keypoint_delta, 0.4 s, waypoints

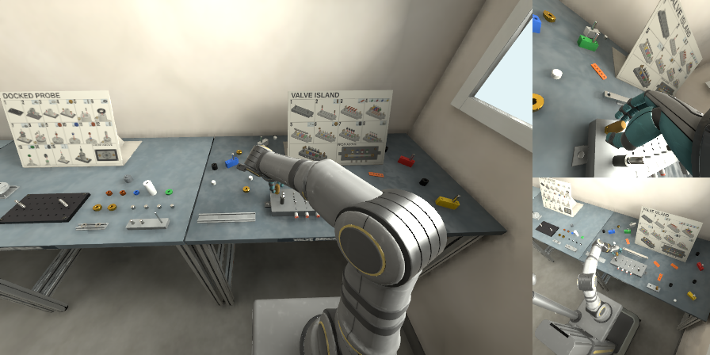R 36 491 462, 0 100 -1, 58 1 82, 27, tips 12 20 104, 17 59 106, 3 59 105. Base. Camera 551, 0 69 72, 100 0 0

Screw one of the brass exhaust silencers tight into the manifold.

R501500500537500487462500511t500500500i500501499m500500500 B500500500
